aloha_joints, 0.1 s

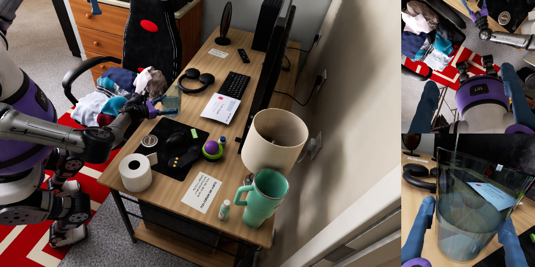R joints 65 23 -104 82 -31 -59 -64, 670 -88 53, 99 14 -9, 14 -99 0, 100. L joints 129 1 -85 56 -58 115 -116, 445 -6 493, 0 0 -100, 0 -100 0, 100. Torso joints 155. Camera 392 -928 803, 33 60 -73, 91 -42 6
[2.252, 0.012, -1.475, 0.973, -1.019, 2.006, -2.021, 1.00, 1.142, 0.407, -1.807, 1.429, -0.533, -1.024, -1.112, 1.00, 0.155]

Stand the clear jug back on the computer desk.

[2.253, 0.012, -1.475, 0.973, -1.019, 2.006, -2.021, 1.00, 1.143, 0.404, -1.807, 1.425, -0.518, -1.017, -1.120, 1.00, 0.155]
